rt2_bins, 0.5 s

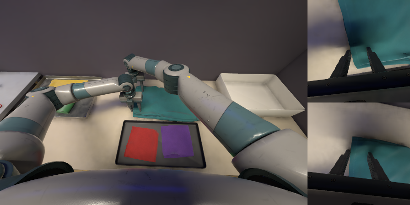R 689 139 16, 0 -6 -100, 0 -100 6, 53. L 515 137 15, 0 -7 -100, -1 -100 7, 48. Base. Camera 128 4 672, 56 2 -83, 3 -100 0

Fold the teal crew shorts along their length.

0 128 122 128 125 128 128 178 128 122 128 125 128 128 185 128 128 128
